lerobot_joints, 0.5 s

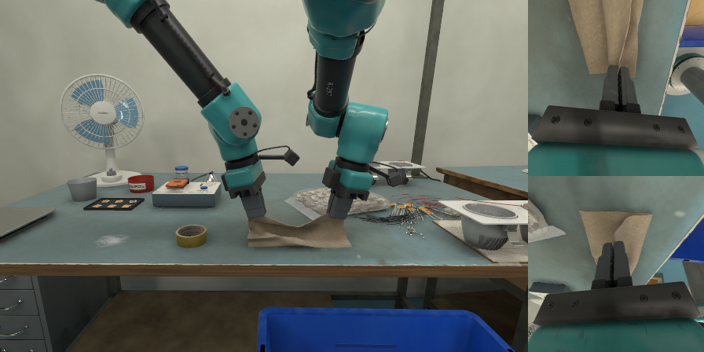R joints -9 65 62 -10 57 58, 782 -122 64, -4 20 -98, -69 -71 -12, 2. L joints -18 54 97 -26 25 -31, 679 21 71, 16 -21 -97, -94 -33 -8, 2. Camera 223 -285 277, 82 52 -23, 53 -85 1
{"right_j1.pos": -8.7, "right_j2.pos": 64.7, "right_j3.pos": 62.4, "right_j4.pos": -9.7, "right_j5.pos": 56.9, "right_j6.pos": 58.2, "right_grip.pos": 2, "left_j1.pos": -18.3, "left_j2.pos": 53.9, "left_j3.pos": 97.5, "left_j4.pos": -25.6, "left_j5.pos": 24.6, "left_j6.pos": -31.3, "left_grip.pos": 2}

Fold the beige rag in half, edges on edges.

{"right_j1.pos": -7.3, "right_j2.pos": 58.2, "right_j3.pos": 73.5, "right_j4.pos": -6.4, "right_j5.pos": 45.9, "right_j6.pos": 54.5, "right_grip.pos": 0, "left_j1.pos": -20.4, "left_j2.pos": 49.8, "left_j3.pos": 108.0, "left_j4.pos": -54.7, "left_j5.pos": 19.7, "left_j6.pos": -0.4, "left_grip.pos": 5}
